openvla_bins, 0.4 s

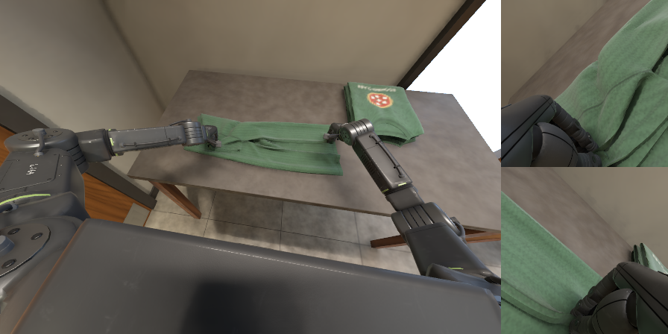R 340 -120 725, 1 44 90, 16 -89 43, 0, tips 12 33 106, 18 43 106, 3 42 106, -10 38 102, -24 40 92. L -151 -104 712, 1 45 89, -17 88 -45, 1, tips 13 -30 105, 17 -43 106, 4 -43 106, -10 -39 103, -23 -40 92. Base. Camera 588, 0 -50 -86

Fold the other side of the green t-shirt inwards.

128 125 125 135 128 128 0 128 128 128 128 128 128 128 128 128 128 128 128 128 128 128 127 123 122 137 130 127 0 128 128 128 128 128 128 128 128 128 128 128 128 128 128 128 128 128 128
